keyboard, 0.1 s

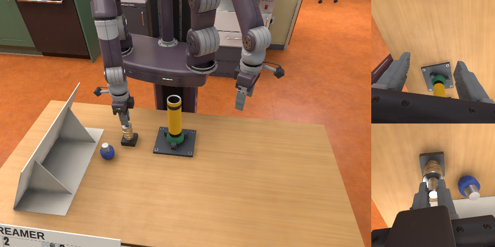R -241 762 765, 0 100 0, -3 0 -100, 17. L 206 595 702, 0 100 0, -50 0 -86, 74. Base. Camera 893, 0 71 70, 100 -1 0

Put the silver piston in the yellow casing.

R> r1 x17
